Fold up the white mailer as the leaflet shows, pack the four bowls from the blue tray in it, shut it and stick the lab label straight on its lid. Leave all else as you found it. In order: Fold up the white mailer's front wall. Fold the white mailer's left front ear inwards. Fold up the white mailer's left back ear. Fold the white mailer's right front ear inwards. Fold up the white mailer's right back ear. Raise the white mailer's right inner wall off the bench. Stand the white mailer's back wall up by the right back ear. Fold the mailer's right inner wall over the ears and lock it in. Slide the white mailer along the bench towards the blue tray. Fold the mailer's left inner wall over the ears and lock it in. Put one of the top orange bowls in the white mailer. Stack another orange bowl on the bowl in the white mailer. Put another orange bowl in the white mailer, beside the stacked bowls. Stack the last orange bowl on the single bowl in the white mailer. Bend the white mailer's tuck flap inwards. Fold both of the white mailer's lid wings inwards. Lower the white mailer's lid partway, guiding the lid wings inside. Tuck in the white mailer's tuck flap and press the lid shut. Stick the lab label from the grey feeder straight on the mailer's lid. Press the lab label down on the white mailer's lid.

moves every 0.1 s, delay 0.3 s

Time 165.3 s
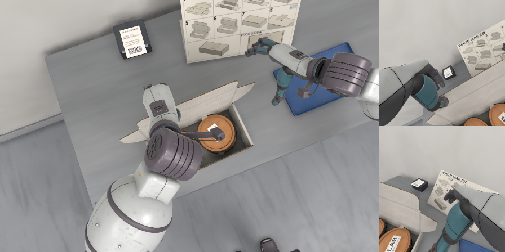C579 R550703327469594486460500592119t521476647i530639648m506640648e684682275 L479684298496599510540510409030t521467654i530416655m506416654e437673175

hold
hold
hold
Rt500507502i500498501m500498500 L499515500t500496500i500502500m500502500
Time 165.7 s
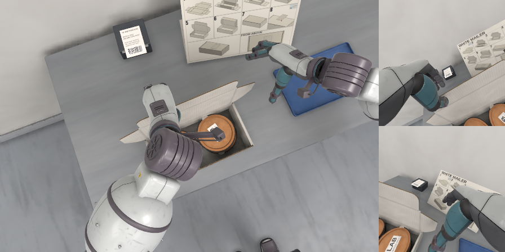C579 R550704328469594486460500592119t521486652i530630653m506631654e684682275 L479684299496599510540510409030t521467654i530416655m506416654e437673175

Rt500510501i500494501m500494500 L498527500t500493500i500505500m500505500
Rt500512501i500491501m500491500 L498523500t500493500i500505500
Rt500511500i500492500m500490500 Lt500494500i500505500m500505500
Rt500510500i500493499m500490500 Lt500495500i500505500m500505500
Rt500511500i500493499m500489500 L501499500t500495500i500505500m500505500
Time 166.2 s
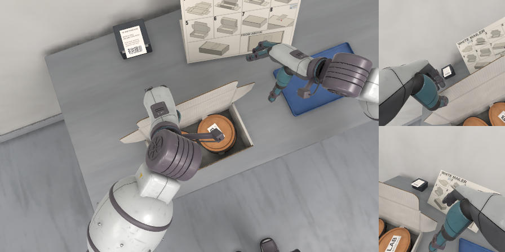C579 R550704328469594486460500592110t522494653i529624655m506626654e684682275 L479691298496599509540510409023t521463654i530420655m506419654e437677173

Rt500511500i500492500m500489500 Lt500495500i500506500m500505500
Rt500511500i501491500m500489500 Lt500495500i500506500m500505500
Rt500510500i501490500m500489500 Lt500495500i500506500m500505500
Rt500509500i500489500m500489500 Lt500495500i500506500m500505500
